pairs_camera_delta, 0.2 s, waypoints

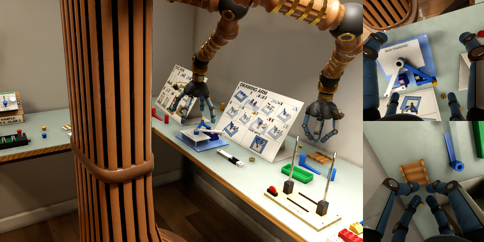R 615 77 1402, -4 94 35, -86 -21 47, 28, tips 0 -26 178, 21 0 178, 0 21 178, -21 0 178. L 60 -34 1572, -11 91 39, -88 -27 39, 195, tips 0 110 179, 110 0 178, 0 -110 179, -110 0 179. Base. Camera 652, 4 -93 -36

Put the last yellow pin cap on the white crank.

R: position x=-6 y=-10 z=+62 rotation rx=+0.4 ry=-5.4 rz=-3.2 grip=-2 thumb thumb_x=+0 thumb_y=+3 thumb_z=+0 index index_x=-1 index_y=-1 index_z=-1 middle middle_x=+0 middle_y=-1 middle_z=-1 ring ring_x=+0 ring_y=+0 ring_z=-1 | L: position x=+0 y=+0 z=+0 thumb thumb_x=+0 thumb_y=+0 thumb_z=+0 index index_x=-1 index_y=+0 index_z=+0 middle middle_x=+0 middle_y=+1 middle_z=-1 ring ring_x=+1 ring_y=+0 ring_z=-1 | base forward=+0 left=+0 turn_left=+0.0
